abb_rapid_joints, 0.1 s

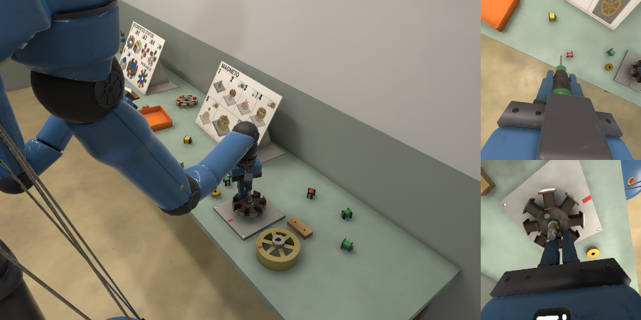R joints -11 21 73 0 -93 -45, 553 -127 70, 0 0 -100, -83 56 0, 12. L joints 6 -10 136 3 -95 -4, 447 242 244, 52 0 -85, 1 -100 0, 30. Torso joints 795. Base. Camera -134 -668 836, 63 51 -59, 64 -77 1
T_ROB_R: MoveAbsJ [-10.6,20.6,72.6,0.1,-93.2,-45.2], vmax, fine, tool0;
T_ROB_R: g_MoveTo 11.9;
T_ROB_L: MoveAbsJ [5.8,-9.9,136.3,2.8,-95.0,-4.4], vmax, fine, tool0;
T_ROB_L: g_MoveTo 30.0;
Set_torso [794.6];
Set_base [0.0,0.0,0.0];

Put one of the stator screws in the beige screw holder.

T_ROB_R: MoveAbsJ [-10.5,20.7,72.3,0.1,-93.0,-45.3], vmax, fine, tool0;
T_ROB_R: g_MoveTo 8.9;
T_ROB_L: g_MoveTo 0.4;
Set_base [0.1,0.1,0.0];
